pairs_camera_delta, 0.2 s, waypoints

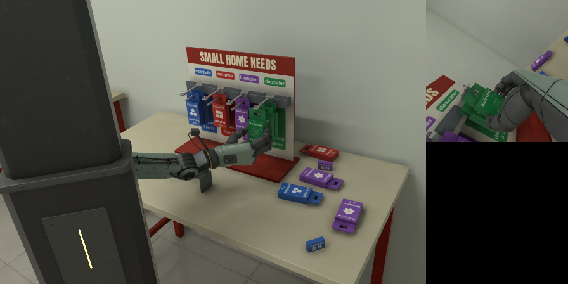R 142 -30 1277, 56 -51 65, 82 23 -52, 52, tips 19 19 149, 31 91 150, 8 91 150, -13 52 67. Base. Camera 1522, -9 -88 -47

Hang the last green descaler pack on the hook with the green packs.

position x=+3 y=-2 z=+4 rotation rx=+0.0 ry=+0.0 rz=+0.1 grip=-15 thumb thumb_x=+2 thumb_y=+16 thumb_z=-2 index index_x=+0 index_y=-8 index_z=-1 middle middle_x=+0 middle_y=-8 middle_z=-2 ring ring_x=+0 ring_y=+0 ring_z=+0 | base forward=+0 left=+0 turn_left=+0.0
